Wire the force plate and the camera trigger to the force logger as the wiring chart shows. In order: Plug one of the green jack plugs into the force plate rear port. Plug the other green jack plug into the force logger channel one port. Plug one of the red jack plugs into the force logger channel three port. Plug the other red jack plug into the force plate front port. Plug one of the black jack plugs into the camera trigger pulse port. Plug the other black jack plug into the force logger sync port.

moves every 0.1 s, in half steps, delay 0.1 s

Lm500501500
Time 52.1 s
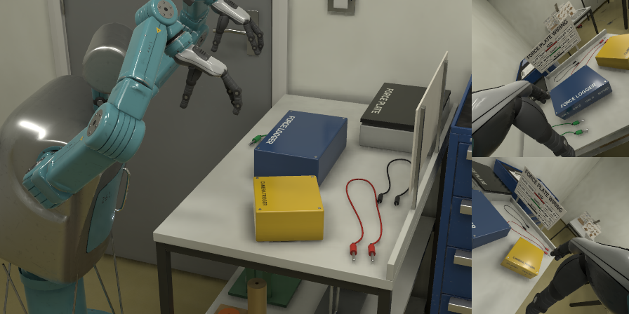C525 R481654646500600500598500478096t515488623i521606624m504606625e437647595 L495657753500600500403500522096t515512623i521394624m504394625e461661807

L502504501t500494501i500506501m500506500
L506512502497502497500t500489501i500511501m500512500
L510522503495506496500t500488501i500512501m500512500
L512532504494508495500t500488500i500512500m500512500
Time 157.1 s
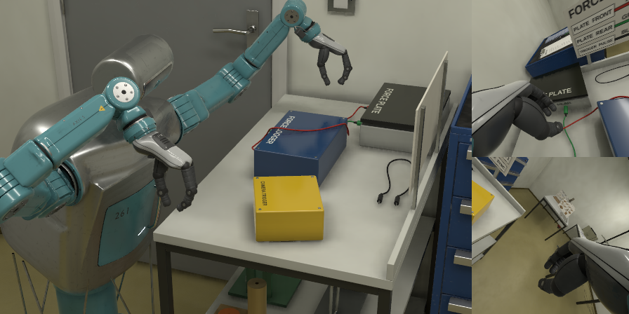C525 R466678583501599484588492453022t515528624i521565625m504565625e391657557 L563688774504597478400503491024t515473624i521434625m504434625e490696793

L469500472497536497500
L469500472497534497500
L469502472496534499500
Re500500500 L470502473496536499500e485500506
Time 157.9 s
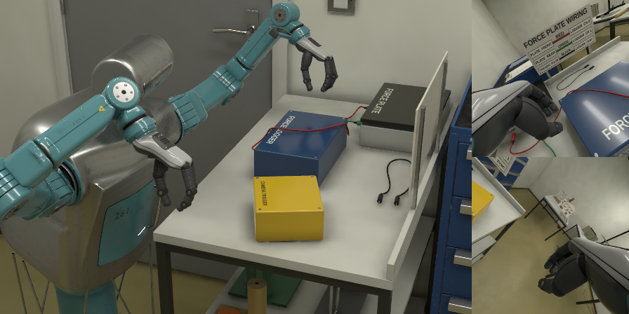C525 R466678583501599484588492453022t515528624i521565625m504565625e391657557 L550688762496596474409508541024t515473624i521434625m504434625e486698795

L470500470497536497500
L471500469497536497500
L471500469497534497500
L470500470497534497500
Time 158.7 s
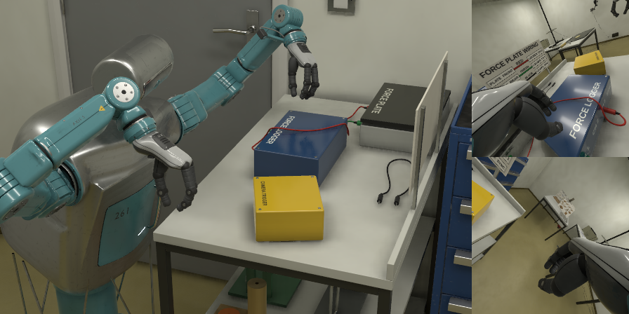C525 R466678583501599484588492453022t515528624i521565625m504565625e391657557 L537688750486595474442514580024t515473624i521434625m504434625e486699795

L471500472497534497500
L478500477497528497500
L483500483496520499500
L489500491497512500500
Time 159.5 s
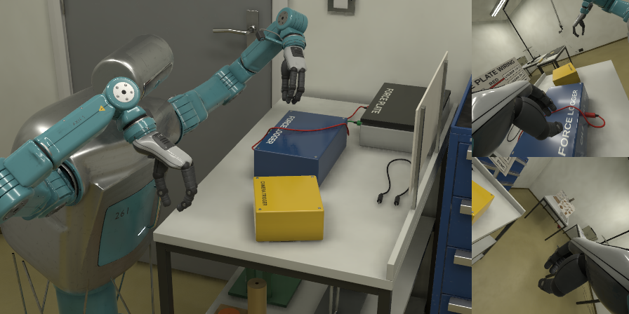C525 R466678583501599484588492453022t515528624i521565625m504565625e391657557 L530688743481595475468518593024t515473624i521434625m504434625e487698794

L500500497
L501500493 B500501502
L502500488 B500501504
L504500485500502500500 B499502506
L502500478500504500500 B499503508
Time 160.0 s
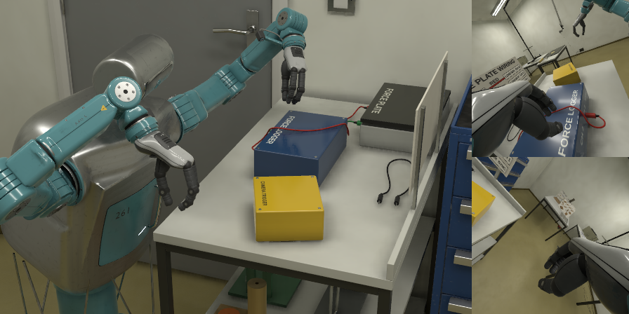C525 R467678584501599484588492454022t515528624i521565625m504565625e392657558 L530688743481595475467517593024t515473624i521434625m504434625e487698795

L503500474500504500500 B500504509
L504500470500504500500 B500504511
L505500465500506500500 B500504513
L503500461500508500500 B499505515
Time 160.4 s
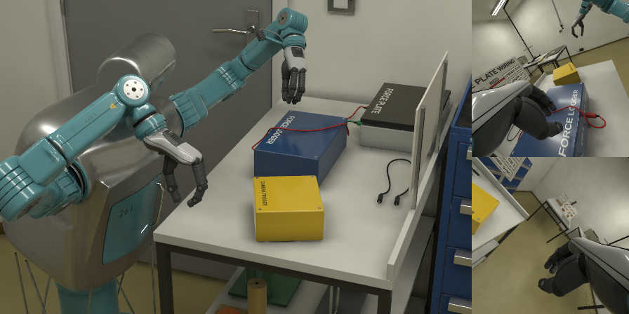C525 R471678587501599484590492456022t515528624i521565625m504565625e396657559 L530688743481595476467517593024t515473624i521434625m504434625e487696798

L505500455500508500500 B499506516
L506500451500506500500 B499507517
L506500448500506500500 B499507519
L506500445500508500500 B499507520
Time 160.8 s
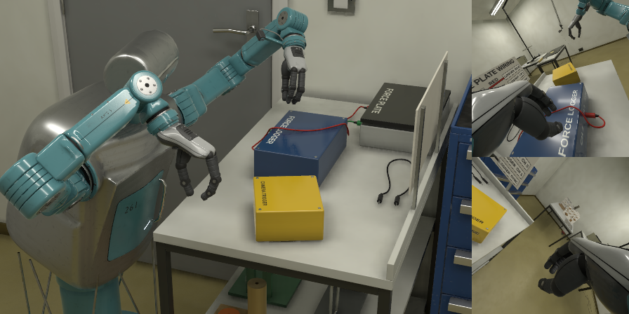C525 R477678594502599484592492461022t515528624i521565625m504565625e404657562 L530688743481595476467517593024t515473624i521434625m504434625e487694803

L505500443498510499500 B499507521
L508500439498510499500 B500508522
L506500438500510500500 B500508523
L508502437500510500500 B499509523
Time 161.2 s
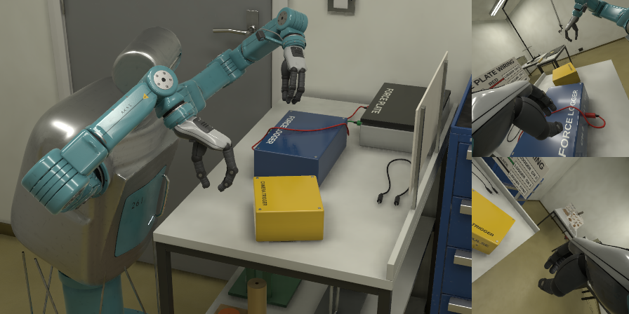C525 R485678603503599484594492467022t515528624i521565625m504565625e414657566 L530688743481595476468517593024t515473624i521434625m504434625e488690809

L506500435498510499500 B498509523
L506500435497510500500 B499509524
L507500434499510502500 B499508524
L507500434500510500500 B499508524
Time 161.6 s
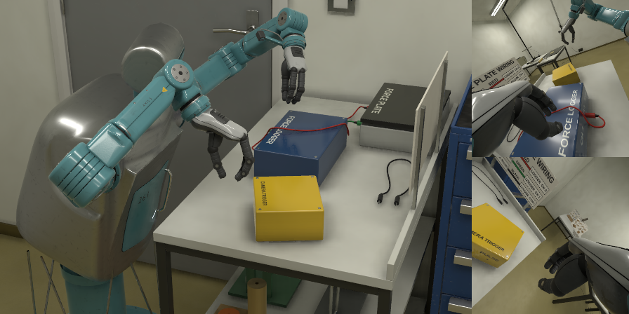C525 R493678614504599484596492474022t515528624i521565625m504565625e425657571 L530688743481595476468517593024t515473624i521434625m504434625e489687816

L506500435500510500500 B499509524
L506500435498508499500e537480473 B499509523
L508500437498508499500e537480473 B499508522
Re497498500 L506500438500510500500e536480472 B499508522
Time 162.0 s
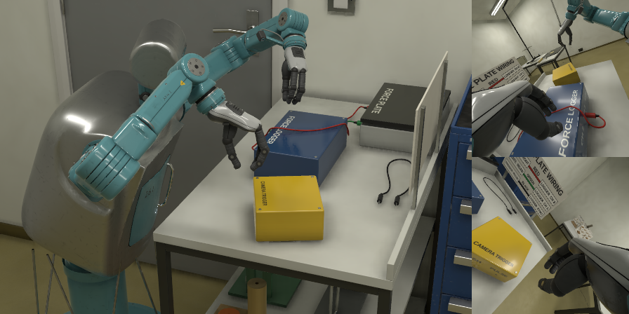C525 R501678625505599485598492481022t515528624i521565625m504565625e436657578 L530688743481595476468517593024t515473624i521434625m504434625e491683821

L507500441500510500500 B499508522
L507500447500508500500 B499507521
L504498447498506499500 B499507519
L505500450498508499500 B500507518
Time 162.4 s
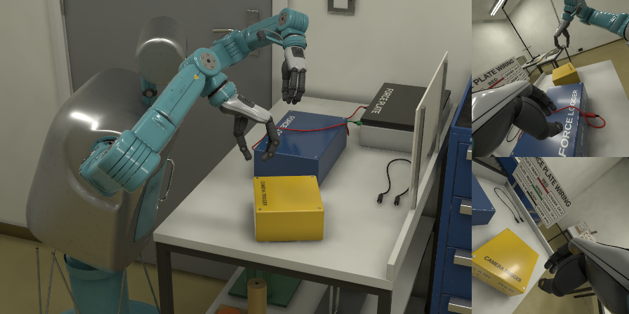C525 R506678635506599485599492487022t515528624i521565625m504565625e445657584 L530688743480595476468517593024t515473624i521434625m504434625e491679824

L505502455500508500500 B500506516
L504502460500506500500 B499505515
L503498461500504500500 B499505514
L504498467500504500500e517486483 B500504512
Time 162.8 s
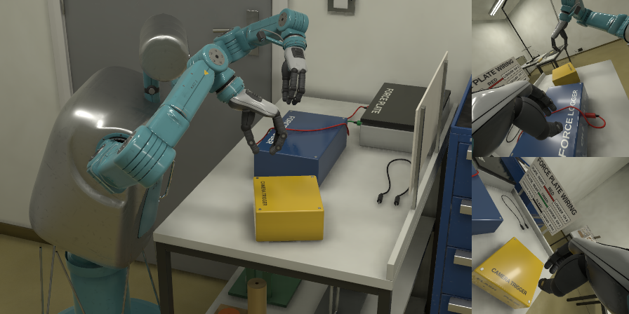C525 R511678644507599486599492492022t515528624i521565625m504565625e453657590 L530688742481595476468517593024t515473624i521434625m504434625e493677827

L504500473500504500500 B500504510
L502500476500504500500 B500503508
L501500483 B499502506
L502500488498502499500 B500502505
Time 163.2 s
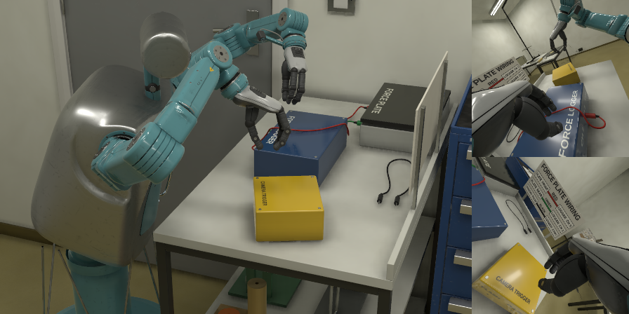C525 R513678648508599486600492495022t515528624i521565625m504565625e456657593 L530688742480595476468517593024t515473624i521434625m504434625e493675828

L501500493
hold
hold
hold
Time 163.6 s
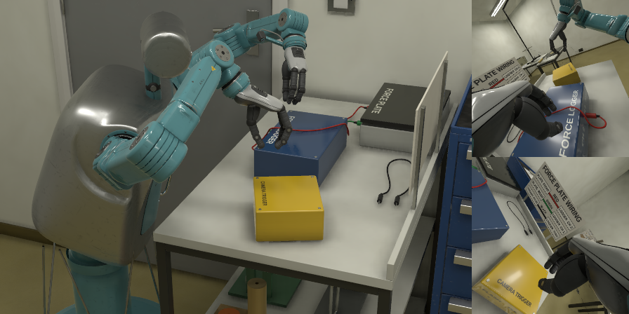C525 R513678649508599486600492496022t515528624i521565625m504565625e457657594 L530688742481595476468518593024t515473624i521434625m504434625e493675828

hold
R513504506500502500500
R528508510502504501500
R546510519500506503500
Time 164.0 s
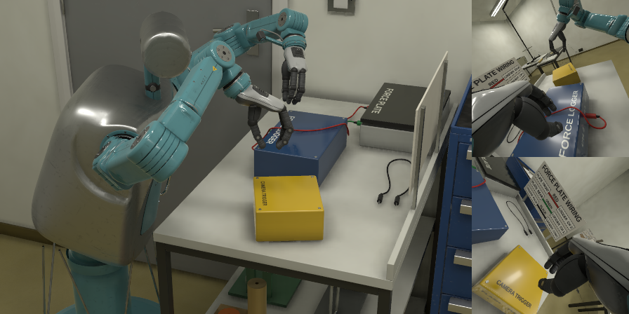C525 R515678650507599486600492495022t515528624i521565625m504565625e457657594 L530688742481595476468517593024t515473624i521434625m504434625e493675828

R558512524500506503500
R564514526500508503500
R565514525502508504500
R565514525502508504500
